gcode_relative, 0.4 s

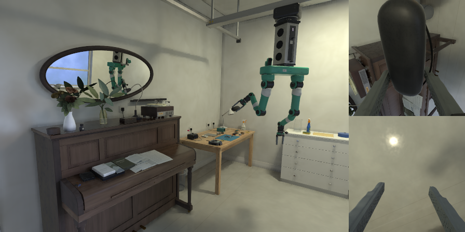R 175 -211 923, 0 0 -100, 0 100 0, 80. L 355 330 1350, 51 55 -66, -54 -40 -74, 59. Base. Camera -1625 1735 1554, 94 -31 -13, -31 -95 0

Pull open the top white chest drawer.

T2 G91 G1 X0.0 Y0.0 Z0.0 A0.0 B0.0 C0.0 S49.4
M100 (base) 17.8 -22.3 -2.0
